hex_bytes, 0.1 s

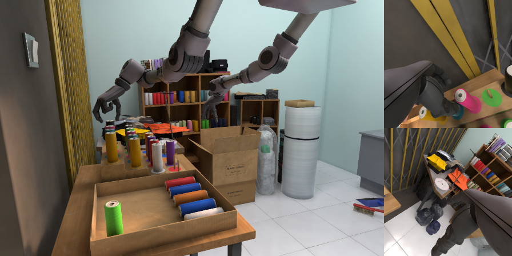R 93 236 1364, 0 100 0, -55 0 84, 96, tips 15 -12 123, 26 105 124, 5 106 125, -16 106 122, -40 102 103. L -346 166 1019, -2 100 0, 89 1 45, 48, tips 15 -14 124, 23 -77 125, 5 -77 125, -12 -41 59, -28 -39 53. Base. Camera 420, 0 20 98, 100 2 0

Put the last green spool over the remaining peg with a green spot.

8008008008008008000008008008008008008008008008008008008008008008006FA7C87D980280B7C34F47FF8278018047D28008007D380180280881F7FC7FD80F800800800
